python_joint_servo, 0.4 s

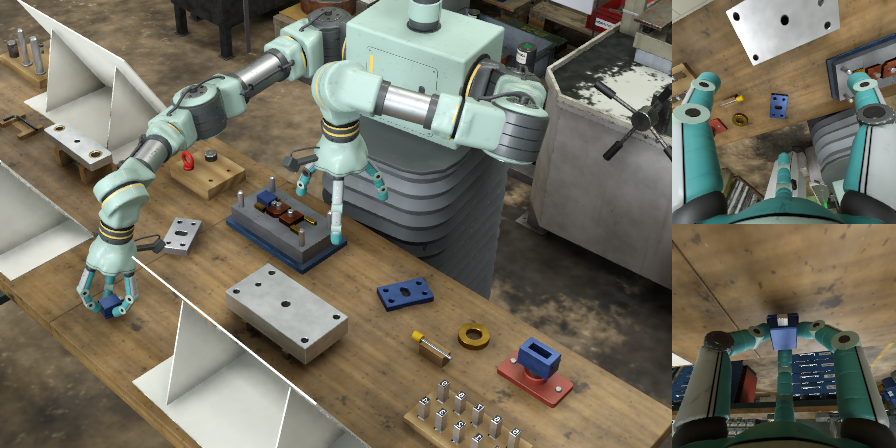R joints 85 13 -80 32 -138 94 133, 741 -232 34, 25 -10 -96, 76 64 13, 27, tips 0 -23 146, 21 11 147, -14 9 145. L joints 115 27 -90 94 -110 123 -63, 478 110 250, 0 0 -100, 0 -100 0, 142, tips 0 82 147, 71 -41 147, -71 -41 147. Torso joints 328. Camera 1532 830 1243, -64 -44 -63, -57 82 1
right.servo_j([1.489, 0.227, -1.401, 0.564, -2.416, 1.636, 2.318])
right.gripper.move(0.027)
right.move_thumb(0.000, -0.023, 0.146)
right.move_index(0.021, 0.011, 0.147)
right.move_middle(-0.014, 0.009, 0.145)
left.servo_j([2.003, 0.470, -1.574, 1.646, -1.915, 2.145, -1.106])
left.gripper.move(0.142)
left.move_thumb(0.000, 0.082, 0.147)
left.move_index(0.071, -0.041, 0.147)
left.move_middle(-0.071, -0.041, 0.147)
torso.move(0.328)

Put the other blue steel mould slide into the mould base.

right.servo_j([1.516, 0.282, -1.419, 0.700, -2.427, 1.702, 2.366])
right.gripper.move(0.011)
right.move_thumb(0.000, -0.013, 0.142)
right.move_index(0.007, -0.001, 0.139)
right.move_middle(-0.009, 0.005, 0.142)
